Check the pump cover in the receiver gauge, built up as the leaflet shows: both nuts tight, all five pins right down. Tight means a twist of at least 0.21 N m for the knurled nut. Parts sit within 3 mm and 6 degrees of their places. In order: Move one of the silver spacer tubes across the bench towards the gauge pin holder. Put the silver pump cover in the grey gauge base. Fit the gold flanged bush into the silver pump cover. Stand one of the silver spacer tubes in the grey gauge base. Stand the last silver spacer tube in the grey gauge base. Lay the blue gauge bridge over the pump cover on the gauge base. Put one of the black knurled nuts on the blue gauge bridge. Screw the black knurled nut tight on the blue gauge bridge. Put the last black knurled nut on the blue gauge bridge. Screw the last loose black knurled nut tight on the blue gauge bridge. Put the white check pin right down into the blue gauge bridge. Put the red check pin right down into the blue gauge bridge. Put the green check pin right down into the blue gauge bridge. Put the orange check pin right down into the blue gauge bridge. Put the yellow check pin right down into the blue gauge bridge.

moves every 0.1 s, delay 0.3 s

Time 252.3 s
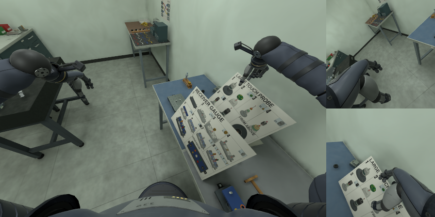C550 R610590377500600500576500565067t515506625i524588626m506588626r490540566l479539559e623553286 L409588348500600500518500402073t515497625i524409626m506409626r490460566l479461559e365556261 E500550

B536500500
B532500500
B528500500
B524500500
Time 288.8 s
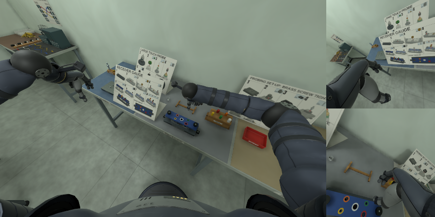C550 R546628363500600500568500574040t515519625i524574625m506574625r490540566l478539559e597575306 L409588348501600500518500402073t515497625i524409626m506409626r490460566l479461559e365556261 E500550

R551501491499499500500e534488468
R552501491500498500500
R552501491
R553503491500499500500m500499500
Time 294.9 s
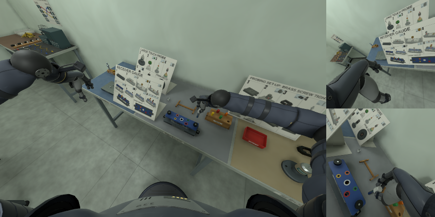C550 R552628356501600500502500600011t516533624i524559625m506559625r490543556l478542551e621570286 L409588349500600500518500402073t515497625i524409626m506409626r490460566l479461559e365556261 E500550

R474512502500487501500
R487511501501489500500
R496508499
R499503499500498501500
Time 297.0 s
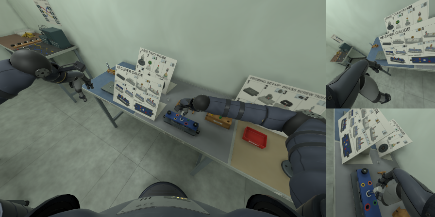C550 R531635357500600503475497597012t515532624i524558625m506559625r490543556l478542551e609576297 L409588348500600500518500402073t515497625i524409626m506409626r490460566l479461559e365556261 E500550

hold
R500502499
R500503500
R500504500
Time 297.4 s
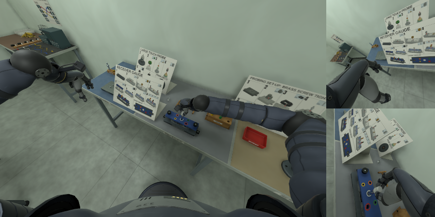C550 R531636357500600502475498597011t515532624i524558625m506559625r490543556l478542551e609576297 L409588348500600500518500402073t515497625i524409626m506409626r490460566l479461559e365556261 E500550

R500504500
R500505500
R500505500
R500505500
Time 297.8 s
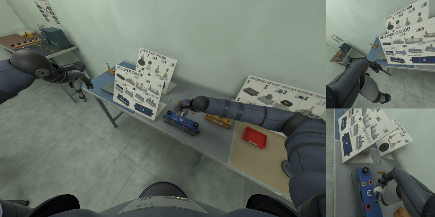C550 R531637357500600502475498597012t515532624i524558625m506559625r490543556l478542551e609577296 L409588348500600500518500402073t515497625i524409626m506409626r490460566l479461559e365556261 E500550

R500506500
R500506500
R500505500
R500505500
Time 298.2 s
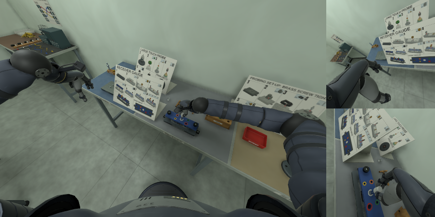C550 R531639357500600502474498597012t515532624i524558625m506559625r490543556l478542551e609578296 L409588348500600500518500402073t515497625i524409626m506409626r490460566l479461559e365556261 E500550

R500506500
R500506499
R500505499
R500505499
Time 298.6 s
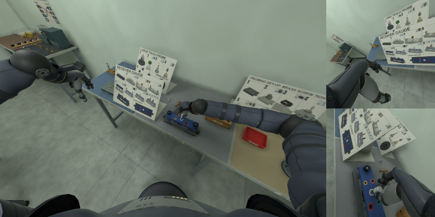C550 R531642357500600502475498597012t515532624i524558625m506559625r490543556l478542551e608579296 L409588348500600500518500402073t515497625i524409626m506409626r490460566l479461559e365556261 E500550

R500505499
R500506499
R500506500
R500505500
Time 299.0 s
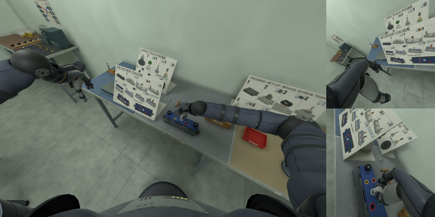C550 R531644357500600502474498597011t515532624i524558625m506559625r490543556l478542551e608580296 L409588348500600500518500402073t515497625i524409626m506409626r490460566l479461559e365556261 E500550

R500505500
R500505500
R500505500
R500504500
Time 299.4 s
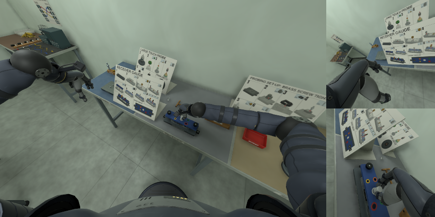C550 R531647357500600502475498597011t515532624i524558625m506559625r490543556l478542551e607582296 L409588348500600500518500402073t515497625i524409626m506409626r490460566l479461559e365556261 E500550

hold
hold
hold
Rt500509498i499496499m500495498
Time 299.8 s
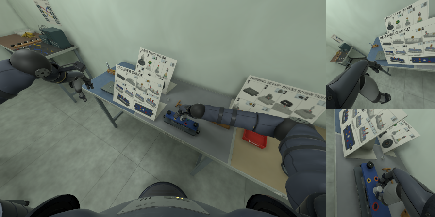C550 R531649357500600502474498597011t515532624i524558625m506559625r490543556l478542551e607583295 L409588348500600500518500402073t515497625i524409626m506409626r490460566l479461559e365556261 E500550

Rt499500500i500499500m500499500
Rt500499500i500502500m500502500
R500500499t500498500i500503500m500503500
Rt500497500i500504500m500504500
Rt500494500i500507500m500507500r500499502l500499501
R500500500t500496500r500497503l501498505
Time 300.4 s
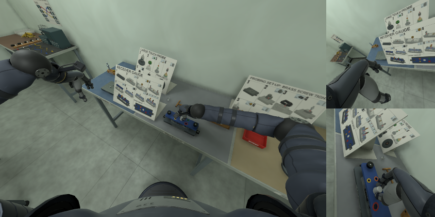C550 R531649357500600502475498597015t515531624i524560625m506561626r490543556l478542551e607583295 L409588349500600500518500402073t515497625i524409626m506409626r490460566l479461559e365556261 E500550

Rm500503500r500498506l500499503
Rr500499504l501498505
Rl500499504
R500491500r500500502e502492502
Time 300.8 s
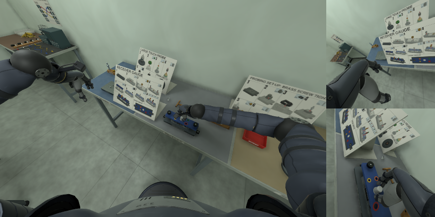C550 R531649357500600502475498597026t515526624i524566625m506567626r490542557l478541552e607583295 L409588349500600500518500402073t515497625i524409626m506409626r490460566l479461559e365556261 E500550

R500476500r500500502
R510468502500499500500i500501500m501501500r500500502l500500502
R526473507499497500500r500500502
R541481511499496500500t500499500r500500502
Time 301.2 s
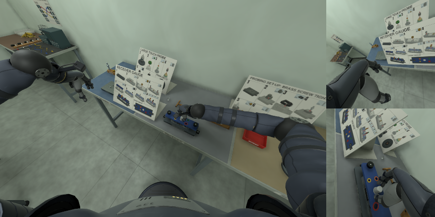C550 R530648357500600502474498597027t515526624i524567625m506568626r490541562l478539558e607582296 L409588349500600500518500402073t515497625i524409626m506409626r490460566l479461559e365556261 E500550

R549490512499496500500r500500502
R551496511500497500500e523483479
R551499512500498500500
R551500512500498500500i500501500
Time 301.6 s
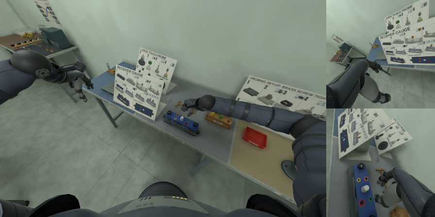C550 R540637359500600501471499596028t515525624i524568625m507569626r490541565l478539560e615574292 L409588349501600500518500402073t515497625i524409626m506409626r490460566l479461559e365556261 E500550

R552500512500497500500
R552499512t500499500m500501500
R553499512499498500500
R551501512499498500500
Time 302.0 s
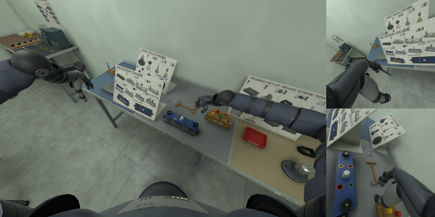C550 R562636365500600501467499595029t515525624i524569625m507569626r490541566l478539560e623568284 L409588348500600500518500402073t515497625i524409626m506409626r490460566l479461559e365556261 E500550

R549504512500497500500
R540508510500497500500i500501500
R528512507500497500500
R514511504e497503505
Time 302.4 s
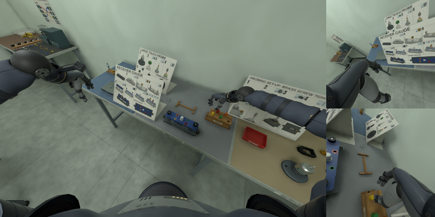C550 R584636370500600500464500593031t515524624i524569625m507570626r490541566l478539560e627566278 L409588349500600500518500402073t515497625i524409626m506409626r490460566l479461559e365556261 E500550

R505505501
R501500500
hold
hold
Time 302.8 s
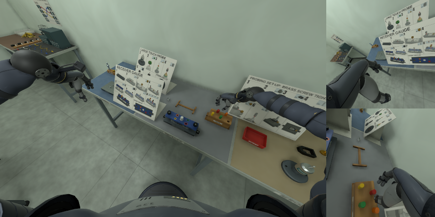C550 R597640373500600500461500592031t515524624i524570625m507570626r490541566l478539560e626568278 L409588349500600500518500402073t515497625i524409626m506409626r490460566l479461559e365556261 E500550

R500500500
hold
hold
R500500500500499500500
hold
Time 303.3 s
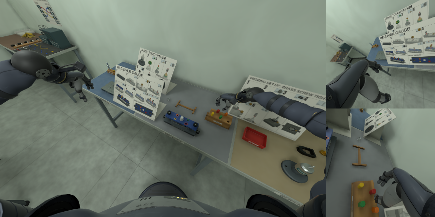C550 R597641373500600500461500592031t515524624i524570625m507570626r490541566l478539560e626568278 L409588348500600500518500402073t515497625i524409626m506409626r490460566l479461559e365556261 E500550

hold
hold
R500508500
R501517501499501500500
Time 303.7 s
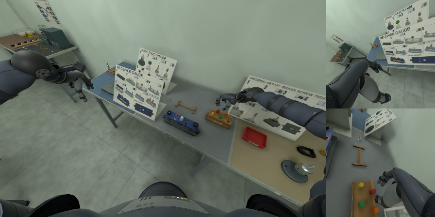C550 R597641373500600500460500592031t515524624i524570625m507570626r490541566l478539560e626568279 L409588349500600500518500402073t515497625i524409626m506409626r490460566l479461559e365556261 E500550

R501519501
R500516501
R500513500
R500511499
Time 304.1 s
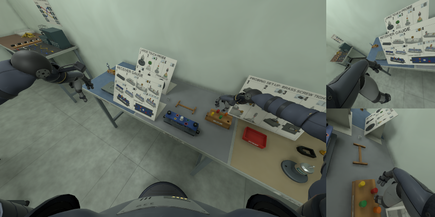C550 R598645374500600499461501592031t515524624i524570625m507570626r490541566l478539560e626569280 L409588349500600500518500402073t515497625i524409626m506409626r490460566l479461559e365556261 E500550

hold
R500501500
hold
Rt500505500i500495500m500494499
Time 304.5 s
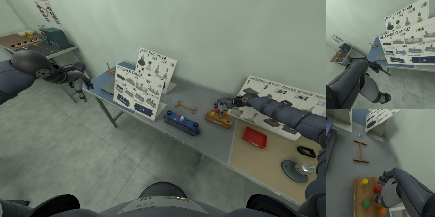C550 R598651373500600499461501592031t515524624i524570625m507570626r490541566l478539560e624572281 L409588349500600500518500402073t515497625i524409626m506409626r490460566l479461559e365556261 E500550

hold
Rt500505500i500495500m500494500
R500500500t500504500i500495500m500495500
Rt500504500i500495500m500495500
Rt500504500i500495500m500495500
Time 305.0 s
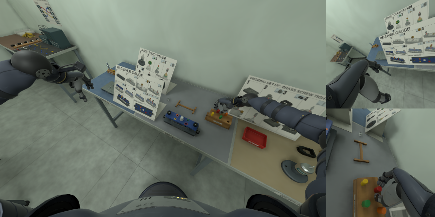C550 R598651373500600499461501592022t515528624i524566625m507565625r490541566l478539560e624572281 L409588349500600500518500402073t515497625i524409626m506409626r490460566l479461559e365556261 E500550

Rt500504500i500495500m500495500
Rt500499500i500495500m499500500
Rt500502499i500499499m499498499
Rt501509497i499497498m499496497r500500499l501500499
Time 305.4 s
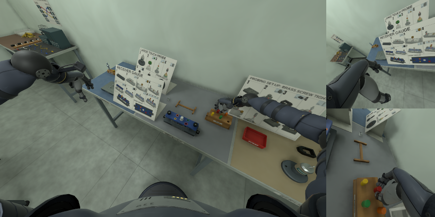C550 R598651374500600499461500592013t515532625i524560626m507559626r490541566l478539560e624572281 L409588348500600500518500402073t515497625i524409626m506409626r490460566l479461559e365556261 E500550

Rt502516495i499495498m500493497r500500497l501500497
Rt501512497m500495498
Rt501513496i499493498m500494498r500500497l501500497
R500491500t501512497r500500497l501500498
